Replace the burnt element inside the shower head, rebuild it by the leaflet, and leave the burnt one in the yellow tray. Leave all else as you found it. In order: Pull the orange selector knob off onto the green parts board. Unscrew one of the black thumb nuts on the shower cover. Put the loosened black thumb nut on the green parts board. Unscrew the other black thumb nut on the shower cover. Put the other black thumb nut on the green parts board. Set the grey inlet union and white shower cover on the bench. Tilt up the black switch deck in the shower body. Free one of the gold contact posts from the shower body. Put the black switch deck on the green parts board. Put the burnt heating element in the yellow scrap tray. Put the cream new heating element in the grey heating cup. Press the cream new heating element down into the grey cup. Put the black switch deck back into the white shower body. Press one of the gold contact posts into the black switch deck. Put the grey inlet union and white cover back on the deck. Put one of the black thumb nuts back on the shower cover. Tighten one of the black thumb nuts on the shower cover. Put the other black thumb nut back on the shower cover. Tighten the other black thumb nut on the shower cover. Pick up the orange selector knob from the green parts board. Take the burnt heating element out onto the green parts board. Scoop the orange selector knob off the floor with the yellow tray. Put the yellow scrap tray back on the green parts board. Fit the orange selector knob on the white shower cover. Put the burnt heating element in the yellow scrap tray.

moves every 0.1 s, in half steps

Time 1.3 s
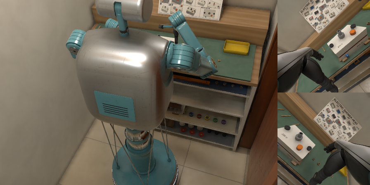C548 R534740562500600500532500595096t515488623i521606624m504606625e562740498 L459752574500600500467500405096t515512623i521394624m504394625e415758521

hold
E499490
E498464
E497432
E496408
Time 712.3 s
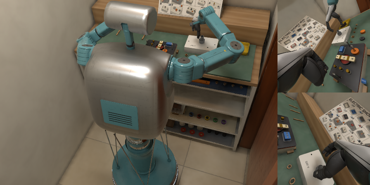C548 R565758596500600500485500599063t515508625i521586625m504586625e593723505 L486754601509599509420512441000t521456580i517452625m507457575e398741573

R519508511500518500500 L429498505494506505500
R519512511500516500500 L430500506494508505500
R519514511500516500500 L433500507494508505500
R520516510500516500500 L435504507494506505500
R521516512500516500500 L435506504494506505500
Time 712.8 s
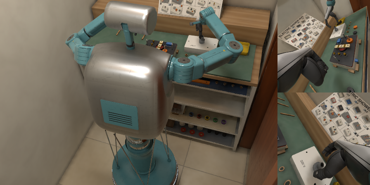C548 R570762599500600500500500600063t515508625i521586625m504586625e592724506 L468755602505600503416506446000t521456580i517452625m507457575e383738568

R521516512500516500500 L435508502496508506500
R521516512500516500500 L435508504496508506500
R521518512500516500500 L440506504496506506500
R518514509502514499500 L448504502495504504500
R512510507502510499500 L460504504497504504500
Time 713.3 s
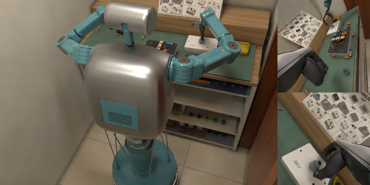C548 R575766602500600500514500599063t515508625i521586625m504586625e590726508 L452756602501600500413501451000t521456580i517452625m507457575e371735562

R508504503 L477502502
hold
hold
hold
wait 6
R500506500
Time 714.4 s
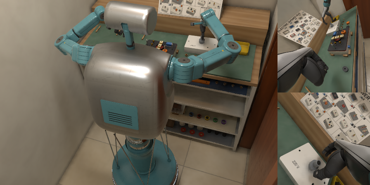C548 R576766602500600500515500599063t515508625i521586625m504586625e590726508 L451756602500600500413500451000t521456580i517452625m507457575e369734561

R500512500
R502520499
R501522497
R501524497e499502498
R500524500
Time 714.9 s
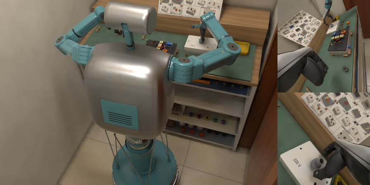C548 R576771602500600500515500599063t515508625i521586625m504586625e590727507 L451756602500600500413500451000t521456580i517452625m507457575e369734561

R500524500
R497528499497500499500
R497526499
R497524499
R499520498
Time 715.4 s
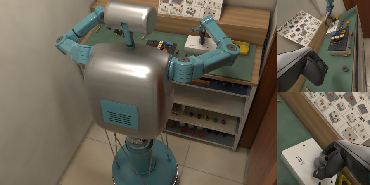C548 R576777602500600499515501599063t515508625i521586625m504586625e589730507 L450757602500600500413500451000t521456580i517452625m507457575e369733560

R498516496
R499510498
hold
hold
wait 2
R501498502t500505500i500495500m500495500
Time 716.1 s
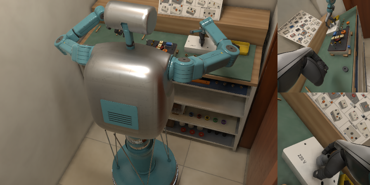C548 R576779601500600499515501599063t515508625i521586625m504586625e589731507 L451756602500600500413500451000t521456580i517452625m507457575e369733560

R501496502503500501500
R501494502m500495500
Rt500504500i500495500m500495500
R501498502t500504500i500495500m500495500
Ri500495500m500495500
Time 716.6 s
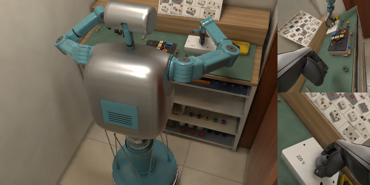C548 R576778602500600500515500599048t515514625i521578626m504578625e589731507 L451756602500600500413500451000t521456580i517452625m507457575e369733560

Rt500504500i500495500m500495500
Rt500504500i500495500m500495500
Rt500504500i500495500m500495500
Rt500504500i500494500m500495500
Rt500505500i500495500m500495500
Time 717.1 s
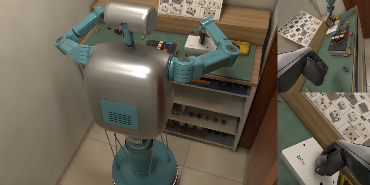C548 R576778602500600500515500599036t515520625i521571626m504570625e589731507 L451756602500600500413500451000t521456580i517452625m507457575e369733560

Rt500505500i500494500m500495500
Rt500505500i500499500m500495500
Rt500500499m500495500
Rt501512498i500491498m500497499
Rt502525493i499483495m500494497
Rt502527493i499482495m500493497
Rt502524493i499484495
Rt502525493i499483495m500492497
Ri499482494
Rt503526492
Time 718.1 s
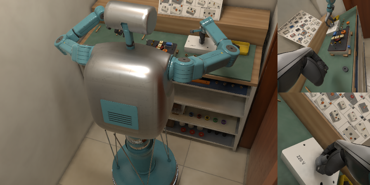C548 R576778602500600500515500599029t515523624i521568625m504566625e589731507 L451757602500600500413500451000t521456580i517452625m507457575e369733560

R500492500t503527492i499481494
R500478500t503528491m501492497
R499462498t503530491i500480494m501491497
R496450495t504533488i500478492m501490496
R494442492i499477492
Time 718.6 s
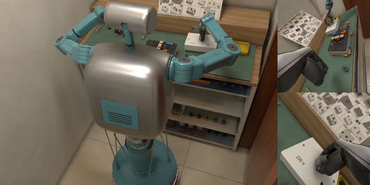C548 R575771601500600500515500599029t515523624i522568626m504566625e590728506 L451756602500600500413500451000t521456580i517452625m507457575e369733561

R491436486
R487438482m500489496
R483440479
R482444480e509472496
R483444482
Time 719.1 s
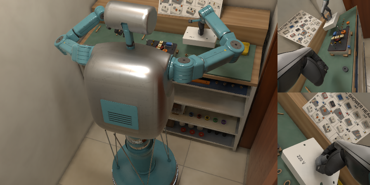C548 R572756597500600500515500599028t515523624i520568625m503566625e593722505 L451757602500600500413500451000t521456580i517452625m507457575e369733561

R476450482
R462460485
R449470486
R447472485
R448474487
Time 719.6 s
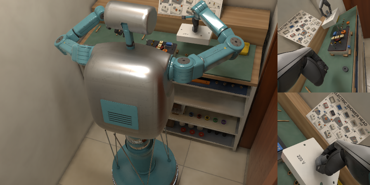C548 R561747592500600500515500599028t515523624i520568625m503566625e592718506 L451757602500600500413500451000t521456580i517452625m507457575e369734561

R443482491
R438492496
R437500499
R438502500t502532489e479494530
R436500501
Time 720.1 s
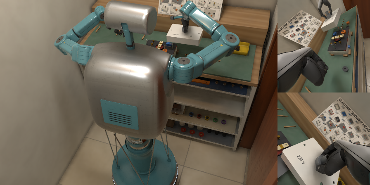C548 R545746592500600500515500599028t515523624i520568625m503566625e588718513 L451757602500600500413500451000t521456580i517452625m507457575e369734561

R437498503
R437498503
R440496504
R440496504
R442496503
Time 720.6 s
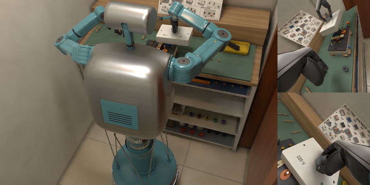C548 R529745593500600500515500599028t514523624i520568625m503566625e580717521 L451756602500600500413500451000t521456580i517452625m507457575e369734561

R441496501
R443498500
R442500499e466492527
R442500499
R443500500
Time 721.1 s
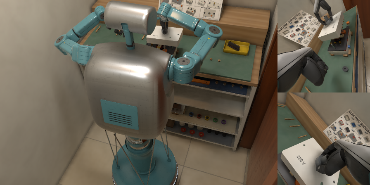C548 R514745593500600500515500599028t514523624i520568625m503566625e571716528 L451757602500600500413500451000t521456580i517452625m507457575e369734561

R449502504
R458504504
R471502500
R487500500
hold
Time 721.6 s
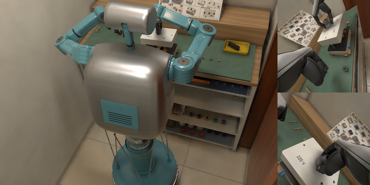C548 R506746593500600500515500599028t514523624i520568625m503566625e564716533 L451756602500600500413500451000t521456580i517452625m507457575e369734561

hold
hold
R499500498
R501502497
R502504499
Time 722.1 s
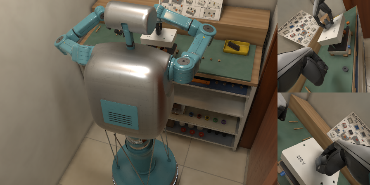C548 R506747593500600500515500599028t514523624i520568625m503566625e564717532 L451757602500600500413500451000t521456580i517452625m507457575e369734561

R500508500500502500500
R498510501
R497510499
R499510498
R499510498
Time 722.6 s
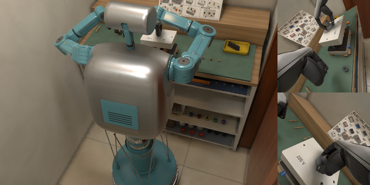C548 R506750593500600500516500599028t514523624i520568625m503566625e564718532 L451757602500600500413500451000t521456580i517452625m507457575e369734561

R500508500500502500500
R501508502
R501508502
R501510502
R500510500
